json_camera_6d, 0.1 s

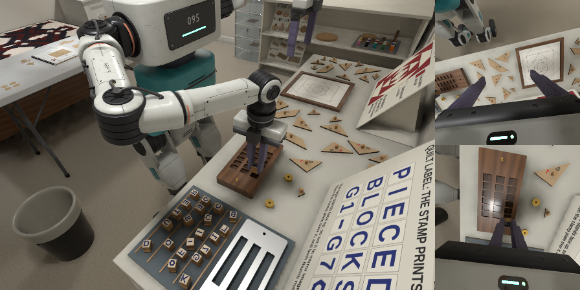R 112 61 717, 4 74 67, 84 34 -42, 18. L 299 -359 896, 4 74 67, 63 -54 56, 128. Base. Camera 1387, -4 -74 -67
{"right": {"position": [0.112, 0.061, 0.717], "rotation": [0.534, -0.583, 0.612, 0.844, 0.338, -0.416], "gripper": 0.018}, "left": {"position": [0.299, -0.359, 0.896], "rotation": [-0.774, -0.403, 0.488, 0.632, -0.540, 0.556], "gripper": 0.128}, "base": [0.000, 0.000, 0.000]}

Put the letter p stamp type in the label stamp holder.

{"right": {"position": [0.112, 0.070, 0.726], "rotation": [0.534, -0.585, 0.610, 0.844, 0.337, -0.416], "gripper": 0.012}, "left": {"position": [0.299, -0.359, 0.896], "rotation": [-0.774, -0.403, 0.488, 0.632, -0.540, 0.556], "gripper": 0.128}, "base": [0.000, 0.000, 0.000]}
